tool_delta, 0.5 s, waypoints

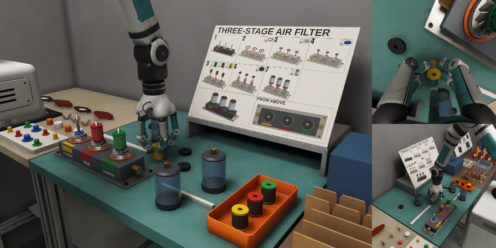R -87 353 821, 0 100 0, -42 0 91, 24, tips 0 -20 146, 19 -6 146, 12 16 146, -12 16 146, -19 -6 146. Base. Camera 391, -1 33 94, 100 3 0

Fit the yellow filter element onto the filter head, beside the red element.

R527518439500500500485t500510495i485505492m490486491r509488492l516505491 B500500500
